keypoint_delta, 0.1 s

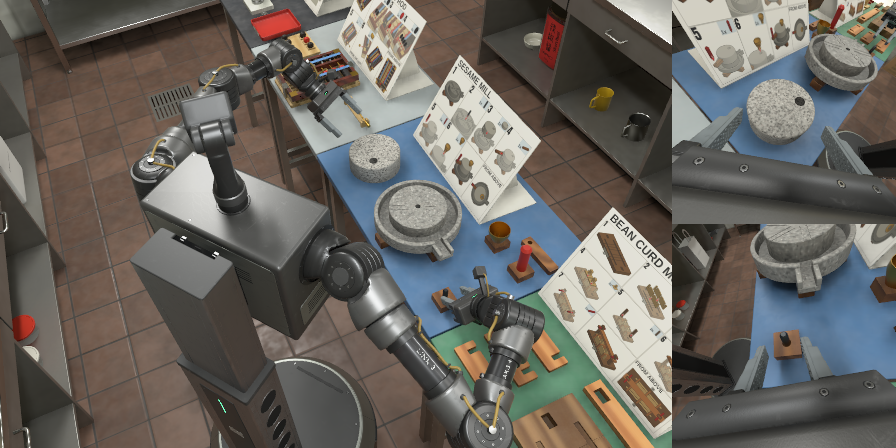R 197 1289 818, -37 64 67, 88 0 48, 46. L -57 1221 1416, 67 62 -41, -52 0 -85, 110. Base. Camera 1370, -6 77 64, 100 8 0

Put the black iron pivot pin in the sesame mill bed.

R498502503 L499500500501500500501500500 B500500500
